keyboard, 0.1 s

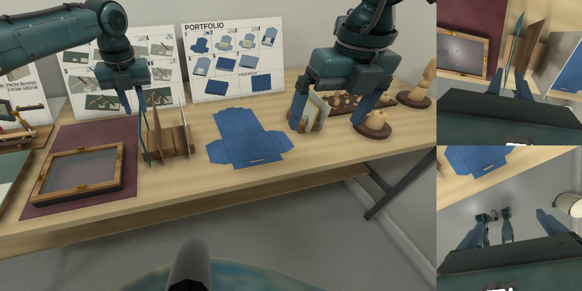R 196 233 303, 0 100 0, 99 0 10, 110. L -217 315 459, 0 100 0, 97 0 25, 28. Base. Camera 489, 0 70 71, 100 0 0

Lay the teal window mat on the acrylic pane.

L> f5
